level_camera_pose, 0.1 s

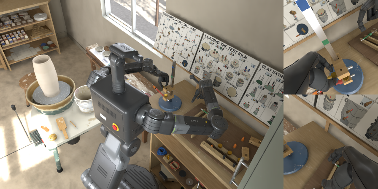R 362 1147 1225, -36 93 2, 60 21 77, 52, tips 15 12 125, 24 78 125, 7 80 125, -10 40 66, -22 40 59. L 160 1144 1355, 13 97 -19, -84 1 -54, 9, tips 15 -30 125, 15 -64 125, 7 -45 63, -10 -43 56, -22 -42 51. Base. Camera 1315, 0 67 74, 100 0 0
R591787556464593502560521577052t500500500i500500500m500500500r500500500l500500500 L540786589513597481416501446009t500500500i500500500m500500500r500500500l500500500 B500500500

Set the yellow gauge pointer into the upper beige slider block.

R599790546472596497551518584035t500509500i500492500m500492500 L538781591511598481415500448016t500505500i500496500m500501505r500502504l501502504
